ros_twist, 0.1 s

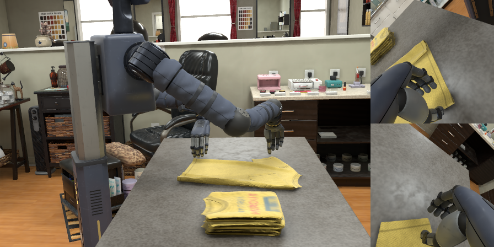R 619 -71 47, 0 0 -100, 61 79 0, 35, tips 15 22 124, 21 71 125, 4 72 125, -13 72 122, -28 75 109. L 336 43 46, 0 0 -100, 61 79 0, 35, tips 15 -22 124, 21 -72 125, 4 -72 125, -12 -73 122, -28 -74 109. Base. Camera -296 -1421 543, 36 90 -23, 92 -38 -4

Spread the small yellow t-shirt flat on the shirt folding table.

right_twist: {linear: {x: -0.008, y: -0.006, z: -0.036}, angular: {x: 0.00, y: 0.00, z: 0.00}}
right_gripper: {position: 0.036}
right_thumb: {thumb_x: 0.000, thumb_y: 0.000, thumb_z: 0.000}
right_index: {index_x: 0.000, index_y: 0.000, index_z: 0.000}
right_middle: {middle_x: 0.000, middle_y: 0.000, middle_z: 0.000}
right_ring: {ring_x: 0.000, ring_y: 0.000, ring_z: 0.000}
right_little: {little_x: 0.000, little_y: 0.000, little_z: 0.000}
left_twist: {linear: {x: 0.000, y: 0.005, z: -0.036}, angular: {x: -0.05, y: 0.04, z: 0.00}}
left_gripper: {position: 0.035}
left_thumb: {thumb_x: 0.000, thumb_y: 0.000, thumb_z: 0.000}
left_index: {index_x: 0.000, index_y: 0.000, index_z: 0.000}
left_middle: {middle_x: 0.000, middle_y: 0.000, middle_z: 0.000}
left_ring: {ring_x: 0.000, ring_y: 0.000, ring_z: 0.000}
left_little: {little_x: 0.000, little_y: 0.000, little_z: 0.000}
cmd_vel: {linear: {x: 0.000, y: 0.000}, angular: {z: 0.00}}
